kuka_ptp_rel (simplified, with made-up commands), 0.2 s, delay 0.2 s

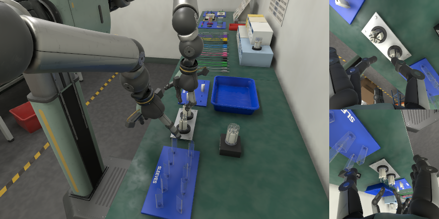R joints 109 52 -125 137 -47 -13 15, 398 -133 104, 17 33 -93, -89 46 0, 126, tips 0 -75 145, 23 74 147, 0 74 147, -23 74 147. L joints 108 2 -117 96 -69 21 -46, 457 0 116, -9 11 -99, 67 -73 -14, 33, tips 0 26 145, 23 -102 129, 0 -24 147, -23 -102 129. Torso joints 729. Base. Camera 560 -671 568, -21 79 -58, 97 24 -3

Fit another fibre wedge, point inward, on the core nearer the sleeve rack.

R: PTP_REL {A1 -0.44, A2 0.00, A3 -0.20, A4 -0.18, A5 0.31, A6 -0.38, A7 -0.41}
L: PTP_REL {A1 0.01, A2 4.80, A3 -0.60, A4 3.81, A5 0.43, A6 -1.77, A7 6.03}
L: GRIP(22.6)
L: SET_thumb({thumb_x 0.0, thumb_y -3.8, thumb_z -2.0})
L: SET_index({index_x 0.0, index_y 3.0, index_z 3.8})
L: SET_middle({middle_x 0.0, middle_y 6.0, middle_z -2.5})
L: SET_ring({ring_x 0.0, ring_y 3.8, ring_z 4.2})
SET_torso({t1 2.9})
